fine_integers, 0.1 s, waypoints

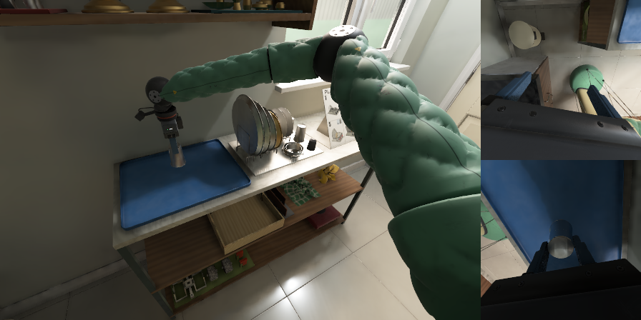R 789 104 159, 2 1 -100, 98 18 2, 46. L 443 529 310, 0 0 -100, 0 -100 0, 110. Base. Camera 145 -12 571, 77 -17 -62, -21 -98 1
78866,10389,15869,20114,24018,266,4607,44332,52880,30959,31410,11,-26,11000,0,0,0

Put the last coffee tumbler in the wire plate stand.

76370,5643,16331,20212,24009,155,3611,44334,52867,30966,31425,12,-17,11000,-15,14,0
